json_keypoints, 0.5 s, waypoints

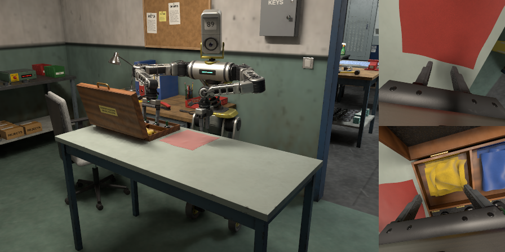R 451 -220 109, 13 -2 -99, -16 -99 0, 101. L 422 136 94, 0 0 -100, -99 16 0, 44. Base. Camera 2037 950 680, -83 -47 -30, -49 87 -1
{"right": {"points": [434.9, -217.5, 228.0, 460.6, -160.7, 109.0, 440.9, -279.9, 109.2]}, "left": {"points": [421.9, 136.1, 214.0, 390.8, 141.2, 93.9, 453.9, 130.9, 94.1]}, "base": [0.0, 0.0, 0.000]}

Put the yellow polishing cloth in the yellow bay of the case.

{"right": {"points": [443.8, -214.6, 230.9, 469.4, -158.0, 111.9, 449.8, -276.9, 112.2]}, "left": {"points": [421.8, 136.2, 214.0, 385.8, 142.0, 93.8, 458.8, 130.1, 94.2]}}
